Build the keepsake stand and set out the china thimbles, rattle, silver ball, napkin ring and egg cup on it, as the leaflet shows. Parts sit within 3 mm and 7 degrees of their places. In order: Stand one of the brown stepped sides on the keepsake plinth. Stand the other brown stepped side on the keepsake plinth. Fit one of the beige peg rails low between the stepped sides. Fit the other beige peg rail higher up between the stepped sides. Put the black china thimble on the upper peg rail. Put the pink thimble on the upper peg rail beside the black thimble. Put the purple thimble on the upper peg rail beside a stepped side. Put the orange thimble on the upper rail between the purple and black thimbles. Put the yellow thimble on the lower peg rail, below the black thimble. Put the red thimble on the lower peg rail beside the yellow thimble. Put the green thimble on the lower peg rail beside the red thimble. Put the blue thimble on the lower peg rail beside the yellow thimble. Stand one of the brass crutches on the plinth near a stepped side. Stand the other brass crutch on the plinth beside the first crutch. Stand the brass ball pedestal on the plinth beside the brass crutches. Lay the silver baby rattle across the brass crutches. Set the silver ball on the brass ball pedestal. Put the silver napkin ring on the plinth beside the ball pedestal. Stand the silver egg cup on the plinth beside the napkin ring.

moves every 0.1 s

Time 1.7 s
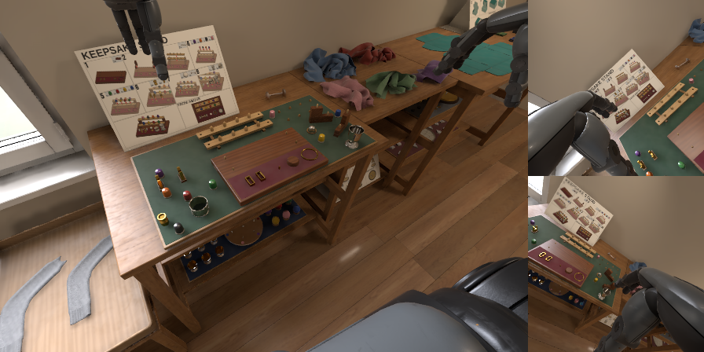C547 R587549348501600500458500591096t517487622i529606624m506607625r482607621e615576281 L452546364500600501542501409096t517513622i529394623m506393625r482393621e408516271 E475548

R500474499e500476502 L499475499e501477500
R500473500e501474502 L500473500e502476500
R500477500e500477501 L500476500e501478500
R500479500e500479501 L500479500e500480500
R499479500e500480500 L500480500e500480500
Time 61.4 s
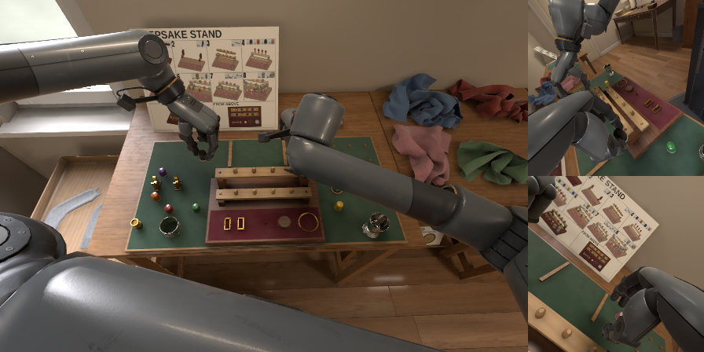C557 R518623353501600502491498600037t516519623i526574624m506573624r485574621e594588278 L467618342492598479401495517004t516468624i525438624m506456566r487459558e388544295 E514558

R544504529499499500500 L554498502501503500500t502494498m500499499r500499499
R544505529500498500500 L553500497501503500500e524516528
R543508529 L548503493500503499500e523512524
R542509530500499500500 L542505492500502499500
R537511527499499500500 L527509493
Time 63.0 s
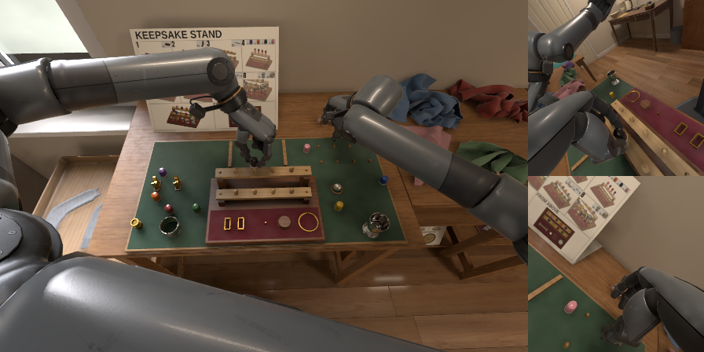C557 R549633375501600500486500599045t516511625i527584626m506563618r486565617e602582275 L495622340491598480402496522005t517468623i525438624m506455565r487458558e402556311 E514558

Rt501476497i502521497m500481458r501474456
Rm500493473r500488466
Rr500498484
Rm500500497r500499493
Rr500501495
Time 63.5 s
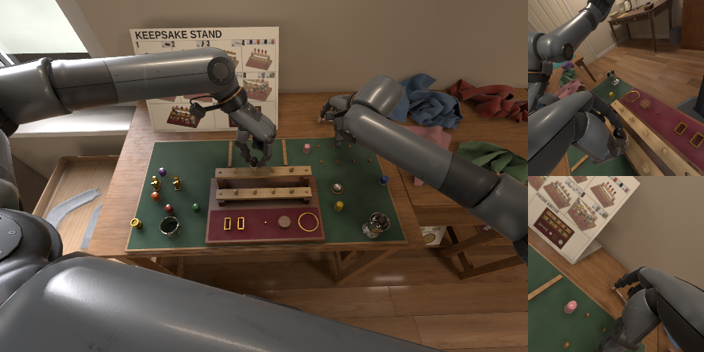C557 R549633375501600500486500599070t517488622i529605624m506544576r487539570e602582275 L495622340491598480403496522005t517468623i525438624m506455565r487458558e402556312 E514558

hold
hold
L500501499
L499503499499500500500
L499506499
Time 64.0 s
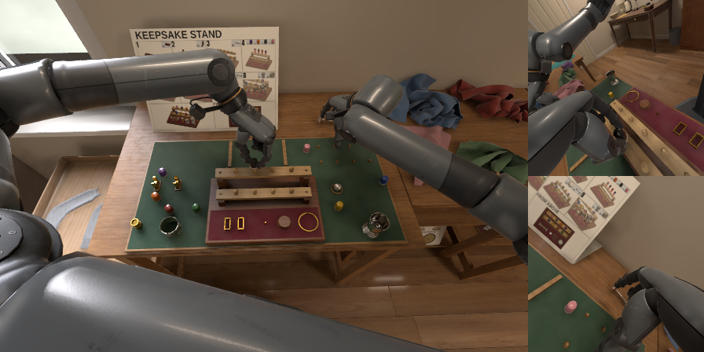C557 R549633375501600500486500599070t517487622i529605624m506544575r487541567e602582275 L495623340491597479403496522005t517468623i525438624m506455565r487458558e402556312 E514558

L499507499
L499509500
L500512500t502494499
L500513500t501497499i500503499
L500510500t499500500i500499500
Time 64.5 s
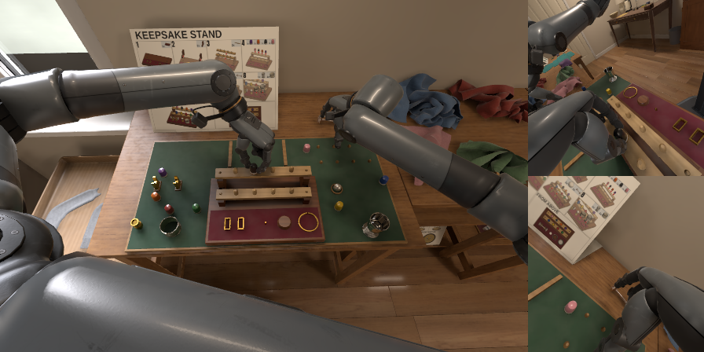C557 R549633375501600500486500599070t517487622i529605624m506544575r487541567e602582275 L495629340491597479403496522005t517468623i525438624m506455565r487458558e403559311 E514558

L500505499t500501500
Lt500502500i500498500
Lt500502500i500498500
L500500500t500503500i500497500
Lt500506500i500496500m500501504r500501504
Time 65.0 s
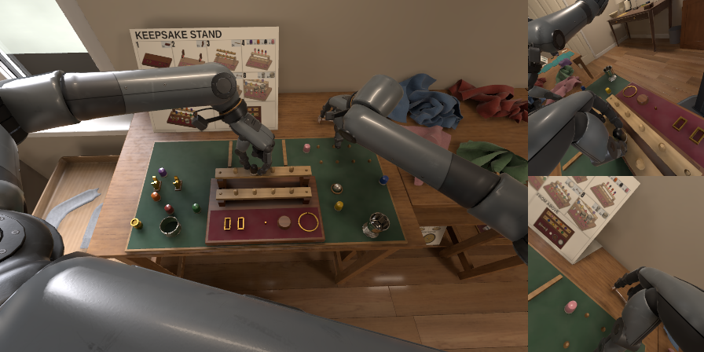C557 R549633375501600500486500599070t517487622i529605624m506544575r487541567e602582275 L495630339491597479403496522010t516471623i525434624m506455565r487458558e403559311 E514558

Lm500500506r500501505
L500500500m500500506r500501505
Lt501502500m500500505r500501505
Lm500501504r500501504
hold
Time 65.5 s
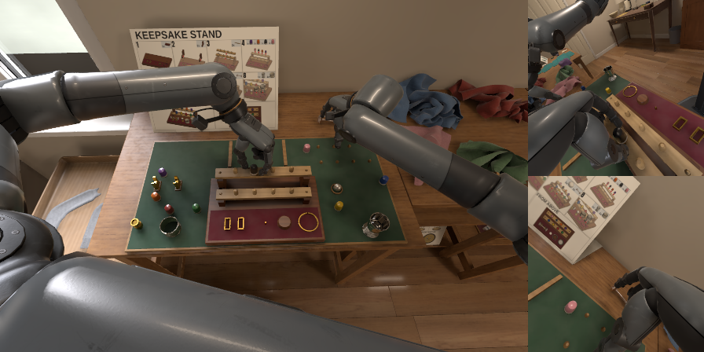C557 R549633375501600500486500599070t517487622i529605624m506544575r487541567e602582275 L495630340491597479403496522016t517476623i525432624m506456574r487460566e403560312 E514558

hold
R495502499t499511502i499491502 L500492500m500500501
R489505499t500516502i499485502 L499484500
R483509498t500516501i499485501 L490478502501499500500
R478511498t500512500i499490500 L478477504502498499500
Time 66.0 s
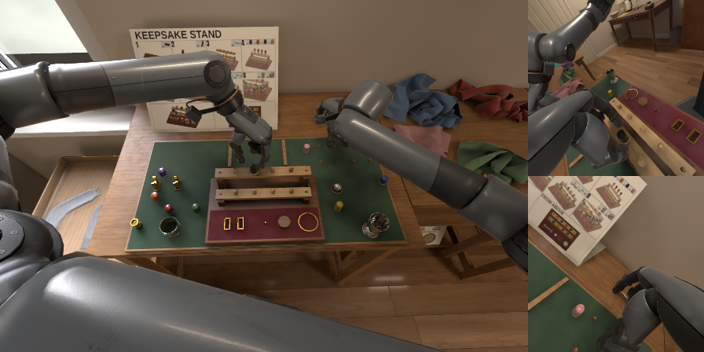C557 R543636374501600500486500599046t517504624i527589625m506544575r487541567e600584276 L492622340492598480402496521016t517476623i525432624m506457575r487460566e401557310 E514558

R476512498t500511500i499490500 L464487506503498498500
R477511499t500513500i499489500 L453500507503497498500
R484511499t500513500i499490500 L450509508503496498500e477484474
R490509499i499489500 L450512509504496498500e481483476
R497505500t500498500i500497500m500500499 L451513509504496499500
